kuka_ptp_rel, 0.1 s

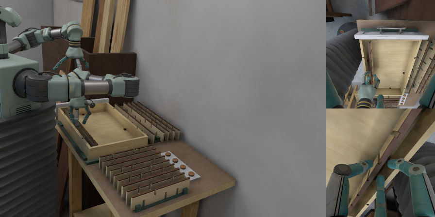R joints 89 38 -95 143 -130 108 96, 310 -151 76, 0 -3 -100, -90 43 -2, 34, tips 0 -25 147, 21 12 146, -22 13 146. L joints 103 19 -77 93 -127 134 33, 476 52 266, 0 0 -100, 100 9 0, 142, tips 0 109 127, 95 -55 129, -95 -55 129. Torso joints 380. Base. Camera -638 -1131 715, 82 44 -37, 50 -86 11

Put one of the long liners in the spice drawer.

R: PTP_REL {A1 0.81, A2 0.99, A3 0.22, A4 -0.99, A5 0.99, A6 -0.10, A7 -1.96}
R: GRIP(34.2)
